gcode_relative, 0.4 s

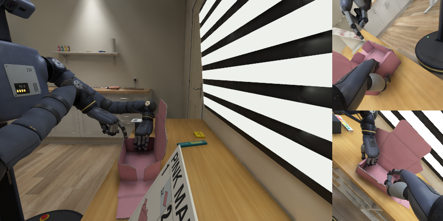R 438 -35 130, 0 1 -100, 98 21 0, 0, tips 33 77 94, 29 110 121, 5 40 64, -10 37 59, -22 38 54. L 535 131 20, -1 0 -100, 25 97 0, 2, tips 22 -57 116, 23 -78 127, 3 -70 125, -12 -64 120, -28 -93 108. Base. Camera 653 -605 376, 1 98 -22, 100 -1 2

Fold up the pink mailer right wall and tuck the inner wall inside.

T1 G91 G1 X14.3 Y-38.0 Z-4.9 A0.3 B-0.3 C-9.0 S0.0
T2 G91 G1 X0.6 Y0.2 Z-0.1 A-0.1 B0.0 C-4.7 S0.0
T2 M100 (thumb) 0.0 0.2 1.2
T2 M100 (index) -1.2 0.7 -0.6
T2 M100 (middle) -0.2 -1.6 0.1
T2 M100 (ring) 0.2 1.1 -0.2
